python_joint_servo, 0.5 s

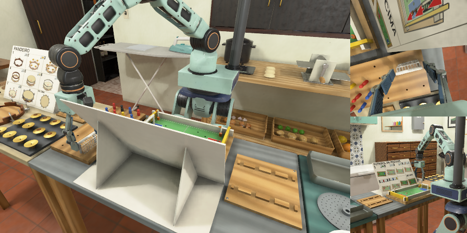R joints 27 53 7 74 -7 53 -108, 589 -238 883, 0 0 -100, 100 -1 0, 92. Torso joints 380. Base. Camera 960 274 1296, -79 -36 -50, -42 91 1
arm.servo_j([0.476, 0.921, 0.123, 1.299, -0.121, 0.927, -1.890])
arm.gripper.move(0.092)
torso.move(0.380)
base.move(0.000, 0.000, 0.000)

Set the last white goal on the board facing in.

arm.servo_j([0.477, 0.923, 0.124, 1.297, -0.122, 0.927, -1.895])
arm.gripper.move(0.039)
